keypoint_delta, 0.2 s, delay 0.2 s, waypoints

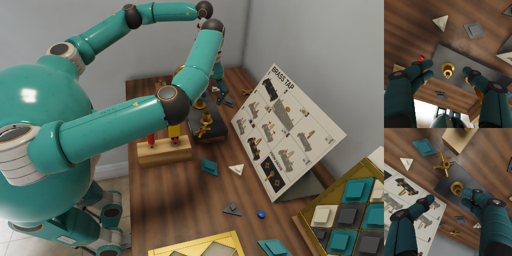R 56 487 728, 0 100 0, -80 0 60, 52, tips 0 -35 145, 12 34 147, -12 34 147. L 42 508 1022, 0 100 0, 58 0 -82, 57, tips 0 38 145, 12 -37 146, -12 -36 146. Base. Camera 692, -1 65 76, 100 2 0

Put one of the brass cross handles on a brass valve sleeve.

R510490430499500488501500512t500497500i500503500m500503500 L516502506519500512481500488t500500500i500500500m500500500 B500500500
